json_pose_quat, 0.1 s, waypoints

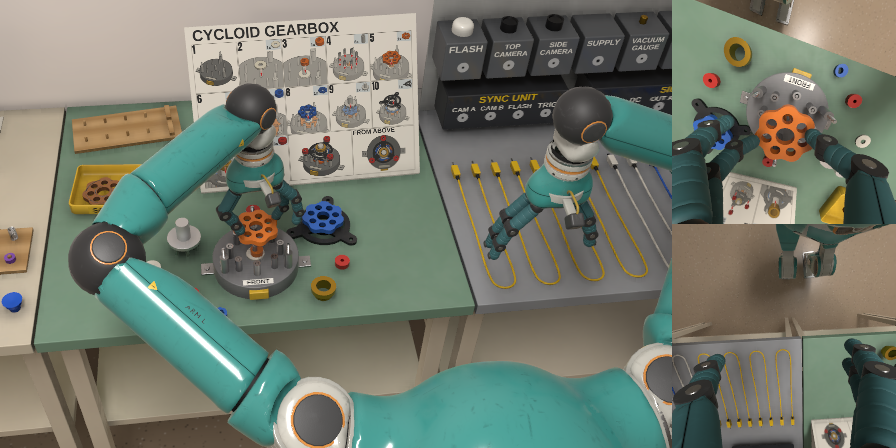R 346 -136 206, 0 0 -100, 0 100 0, 126, tips 0 -75 146, 12 74 147, -12 74 147. L 513 270 114, 1 -1 -100, -27 96 -2, 63, tips 0 31 145, 12 -62 147, -12 -35 147. Base. Camera -420 301 1081, 68 -12 -72, -13 -99 4
{"right": {"position": [0.346, -0.136, 0.206], "rotation": [0.000, 0.000, 1.000, 0.000], "gripper": 0.126, "thumb": [0.000, -0.075, 0.146], "index": [0.012, 0.074, 0.147], "middle": [-0.012, 0.074, 0.147]}, "left": {"position": [0.513, 0.270, 0.114], "rotation": [0.005, -0.136, 0.991, -0.007], "gripper": 0.063, "thumb": [0.000, 0.031, 0.145], "index": [0.012, -0.062, 0.147], "middle": [-0.012, -0.035, 0.147]}, "base": [0.000, 0.000, 0.000]}

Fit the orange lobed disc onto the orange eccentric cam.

{"right": {"position": [0.346, -0.136, 0.205]}, "left": {"position": [0.511, 0.269, 0.087], "rotation": [0.003, -0.136, 0.991, -0.008], "gripper": 0.047, "thumb": [0.000, 0.022, 0.142], "middle": [-0.012, -0.019, 0.144]}}
